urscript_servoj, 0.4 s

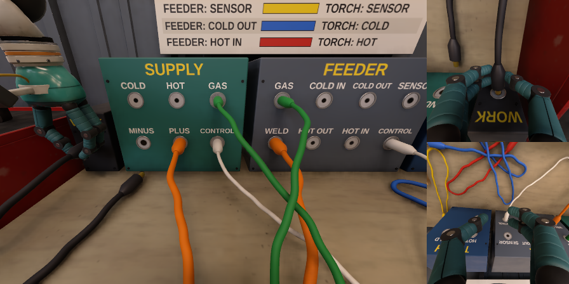R joints 112 115 -90 116 107 -83 -75, 371 -439 238, 21 4 -98, -16 99 1, 34, tips 0 -26 146, 12 25 147, -12 25 146. L joints 99 73 -94 105 95 -68 -40, 480 261 78, 9 0 -100, 4 100 0, 17, tips 0 18 145, 12 -17 146, -12 -17 145. Torso joints 473. Base. Head 0 23. Camera 200 0 211, 92 0 -39, 0 -100 0
servoj([1.9632, 2.0086, -1.5736, 2.0317, 1.8636, -1.4461, -1.3097]) # right
rq_move(187) # right
set_thumb([0.000, -0.026, 0.146]) # right
set_index([0.012, 0.025, 0.147]) # right
set_middle([-0.012, 0.025, 0.146]) # right
servoj([1.7347, 1.2693, -1.6491, 1.8412, 1.6509, -1.1935, -0.6977]) # left
rq_move(220) # left
set_thumb([0.000, 0.018, 0.145]) # left
set_index([0.012, -0.017, 0.146]) # left
set_middle([-0.012, -0.017, 0.145]) # left
set_torso([0.473])
set_base([0.000, 0.000, 0.0000])
set_head([0.0014, 0.3979])

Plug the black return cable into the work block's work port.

rq_move(186) # right
set_index([0.012, 0.025, 0.146]) # right
servoj([1.7348, 1.2656, -1.6466, 1.8312, 1.6543, -1.1960, -0.7036]) # left
rq_move(249) # left
set_thumb([0.000, -0.011, 0.131]) # left
set_index([0.012, 0.011, 0.132]) # left
set_middle([-0.012, 0.010, 0.132]) # left
